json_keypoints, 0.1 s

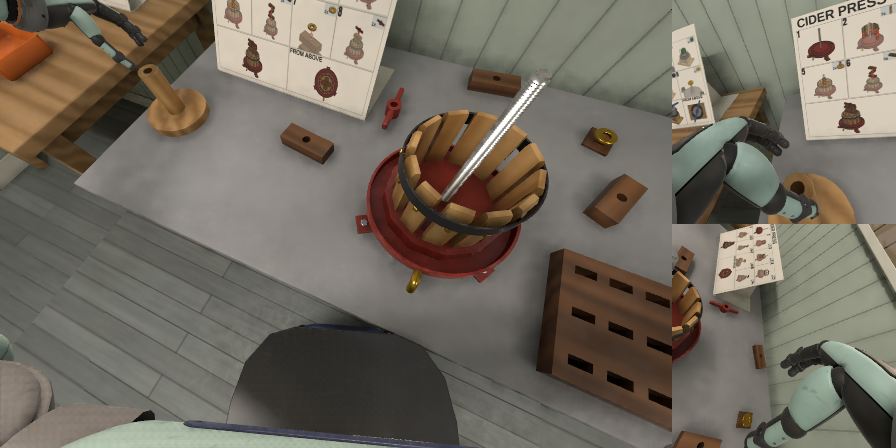R 445 -375 375, 6 -20 -98, 93 38 -2, 76, tips 13 -5 104, 20 83 105, 5 83 105. L 669 419 148, 6 -47 -88, -99 -16 2, 62, tips 12 -2 105, 20 -76 105, 5 -76 105. Base. Camera 225 6 428, 39 5 -92, 7 -100 -2
{"right": {"points": [438.2, -351.4, 492.6, 400.8, -393.1, 376.1, 489.4, -356.8, 374.1], "thumb": [12.8, -5.2, 104.3], "index": [20.2, 83.3, 105.1], "middle": [5.0, 83.1, 105.4]}, "left": {"points": [661.9, 475.0, 253.8, 628.8, 412.5, 148.6, 709.3, 425.3, 147.2], "thumb": [12.4, -2.2, 104.8], "index": [20.1, -76.3, 105.3], "middle": [5.5, -76.4, 105.2]}, "base": [0.0, 0.0, 0.000]}

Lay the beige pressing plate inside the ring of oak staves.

{"right": {"points": [435.1, -351.4, 483.0, 398.8, -393.0, 366.2, 487.4, -356.8, 365.0], "thumb": [12.7, -4.7, 104.6], "index": [19.9, 83.0, 105.5], "middle": [5.0, 83.2, 105.4]}, "left": {"points": [660.4, 475.5, 244.9, 627.9, 412.4, 139.9, 708.4, 425.1, 138.9], "thumb": [12.4, -1.9, 104.8], "index": [20.0, -76.1, 105.2], "middle": [5.5, -76.0, 104.9]}}
